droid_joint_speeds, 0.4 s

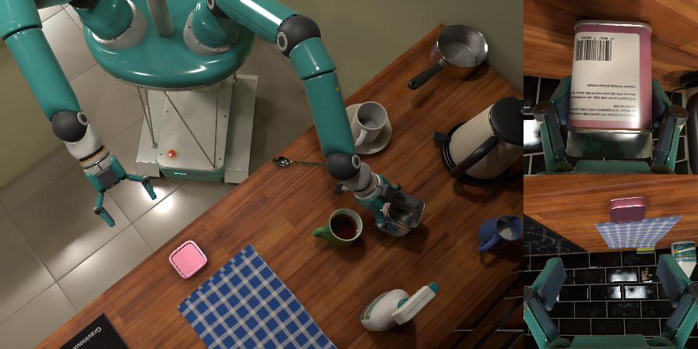R joints -20 40 87 6 14 -32, 656 48 133, 58 49 -65, -64 77 1, 96. L joints 28 44 60 -69 45 78, 594 661 63, 24 68 -69, -94 33 0, 73. Torso joints 534. Camera 888 349 1139, -32 -2 -95, -8 100 1

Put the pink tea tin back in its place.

[0.00, 0.00, 0.00, 0.00, 0.00, 0.00, 0.00, 0.01, 0.01, 0.02, -0.03, -0.02, 0.03, 0.34, 0.000]
